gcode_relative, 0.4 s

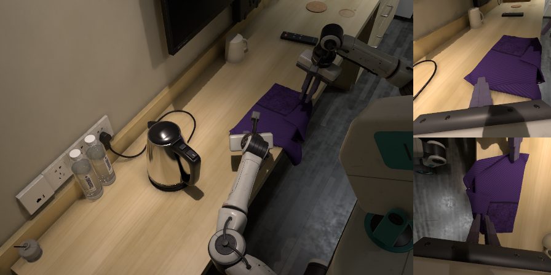R 427 -489 837, 16 -1 -99, 98 -13 16, 12. L 547 -289 769, 44 -63 -64, -82 -57 0, 0. Camera 151 481 1739, 39 -53 -75, -84 -54 -5

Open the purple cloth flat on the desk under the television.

T1 G91 G1 X70.7 Y-37.7 Z-20.5 A-0.4 B2.8 C-1.1 S12.1
T2 G91 G1 X-0.4 Y-0.2 Z-0.9
